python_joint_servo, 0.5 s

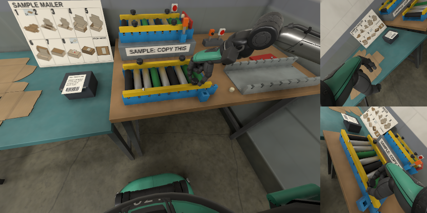R joints 81 79 -66 126 83 -60 13, 462 -215 946, 0 0 -100, 82 57 0, 17, tips 17 25 125, 15 69 126, 7 44 69, -10 42 62, -22 41 56. L joints 142 123 -86 108 97 -100 -23, 274 559 1063, 1 0 -100, -98 19 -1, 46, tips 15 -16 124, 24 -78 126, 7 -77 125, -10 -40 66, -22 -39 59. Torso joints 205. Base. Head -10 45. Camera 152 -14 1243, 57 -12 -82, -17 -98 3
right.servo_j([1.417, 1.386, -1.160, 2.205, 1.447, -1.044, 0.226])
right.gripper.move(0.017)
right.move_thumb(0.017, 0.025, 0.125)
right.move_index(0.015, 0.069, 0.126)
right.move_middle(0.007, 0.044, 0.069)
right.move_ring(-0.010, 0.042, 0.062)
right.move_little(-0.022, 0.041, 0.056)
left.servo_j([2.470, 2.142, -1.493, 1.884, 1.691, -1.752, -0.395])
left.gripper.move(0.046)
left.move_thumb(0.015, -0.016, 0.124)
left.move_index(0.024, -0.078, 0.126)
left.move_middle(0.007, -0.077, 0.125)
left.move_ring(-0.010, -0.040, 0.066)
left.move_little(-0.022, -0.039, 0.059)
torso.move(0.205)
base.move(0.000, 0.000, 0.000)
head.move(-0.174, 0.784)

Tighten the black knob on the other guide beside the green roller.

right.servo_j([1.417, 1.386, -1.160, 2.206, 1.446, -1.046, 0.227])
right.gripper.move(0.007)
right.move_thumb(-0.002, 0.033, 0.124)
right.move_index(0.033, 0.062, 0.125)
right.move_little(-0.022, 0.041, 0.055)
left.move_thumb(0.015, -0.017, 0.124)
left.move_little(-0.021, -0.039, 0.059)
head.move(-0.177, 0.784)
